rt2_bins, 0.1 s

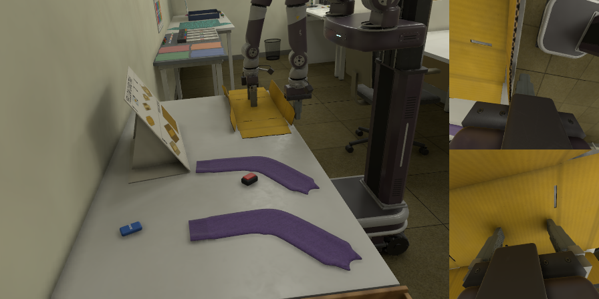R 472 -97 15, 1 0 -100, -1 -100 0, 92. L 332 167 26, 0 0 -100, -100 -1 0, 0. Base. Camera 673 1447 556, -3 -89 -45, -99 8 -8

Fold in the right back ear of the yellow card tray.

0 128 128 128 128 128 128 5 134 129 129 128 128 128 255 128 128 128
